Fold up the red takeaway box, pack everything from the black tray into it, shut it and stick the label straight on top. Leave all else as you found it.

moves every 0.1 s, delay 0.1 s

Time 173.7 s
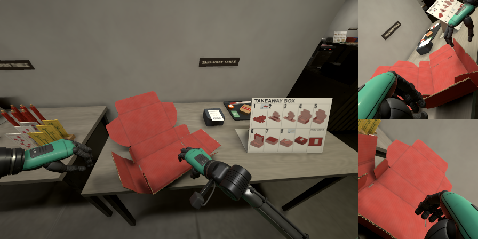C539 R508616320480594528447466578060t515509624i521584625m504584625r487585622l473587609e593599233 L425593308519596520433528431005t515463624i521443625m504443625r487442622l473441609e377559203 E495535

Rt500502500i500498500m500498500r500498500l500499500
R504504502501500500500t500505500m500499500l500498500
R510509505502500501500t500502500i500499500m500499500r500499500l500499500
R517514509504500502500i500499500m500499500r500495500l500495500
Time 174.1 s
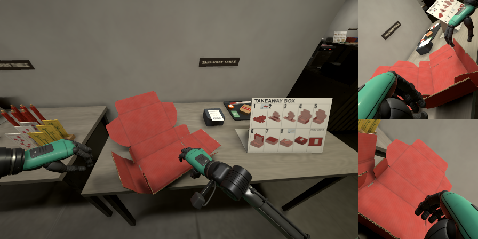C539 R510618321480593529447464577055t515512625i521582625m504583625r487583622l473585609e595598232 L425593308520596519433528431005t515463624i521443625m504443625r487442622l473441609e377559203 E495535

R521517511505501503500t500509499i500494500m500497500r500493500l500493500
R517519511504501503500t500501500i500499500m500499500r500499500l499499500
R509519510502500502500t500505500i500495500m500494500r500497500l499498500
R501519509501500501500t500503500i500495500m500489500r500495500l500496500
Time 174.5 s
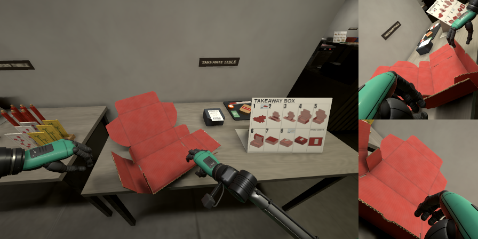C539 R516626326477591534449458575049t515516624i521579625m504580625r487579622l472581609e598595230 L425593308519596520433528431005t515463624i521443625m504443625r487442622l473441609e377559203 E495535

R497519508t500506500i500489500m500488500r500493500l500490500
R496515506t500509500i500490500m500495500r500494500l500490500
R497511503t500503500i500495500m500495500r500495500l500496500
R498505501t500503500i500497500r500495500l500497500
